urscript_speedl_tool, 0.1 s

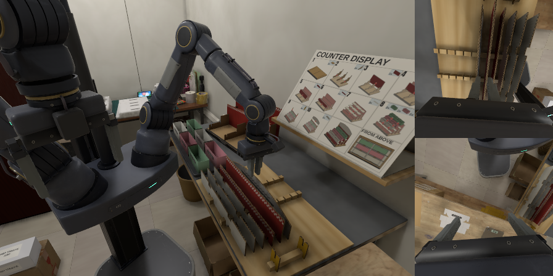R -215 207 286, 0 100 0, 67 0 74, 110. L 140 437 564, 0 100 1, -93 0 -38, 15. Base. Camera 585, -2 47 88, 100 4 0

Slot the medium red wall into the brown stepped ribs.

speedl(in_tool([-0.001, -0.004, 0.001, 0.00, 0.00, 0.00]), a=5) # right
rq_move(0) # right
speedl(in_tool([0.021, 0.012, 0.060, 0.00, 0.00, 0.00]), a=5) # left
rq_move(220) # left
set_base([0.000, 0.000, 0.00])
